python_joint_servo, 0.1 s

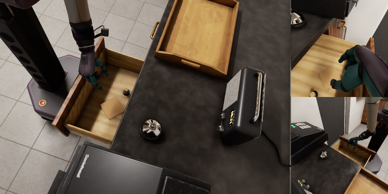R joints 22 67 8 125 36 -61 46, 424 -168 870, 51 0 -86, 1 -100 0, 32, tips 15 14 124, 15 80 126, 6 43 74, -10 40 66, -21 39 59. Torso joints 829. Camera 644 -520 1604, -4 42 -91, 95 31 10
arm.servo_j([0.391, 1.175, 0.145, 2.184, 0.632, -1.067, 0.799])
arm.gripper.move(0.032)
arm.move_thumb(0.015, 0.014, 0.124)
arm.move_index(0.015, 0.080, 0.126)
arm.move_middle(0.006, 0.043, 0.074)
arm.move_ring(-0.010, 0.040, 0.066)
arm.move_little(-0.021, 0.039, 0.059)
torso.move(0.829)

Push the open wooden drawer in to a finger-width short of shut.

arm.servo_j([0.566, 1.167, 0.024, 2.305, 0.329, -1.149, 0.922])
arm.move_index(0.015, 0.080, 0.125)
arm.move_middle(0.006, 0.044, 0.074)
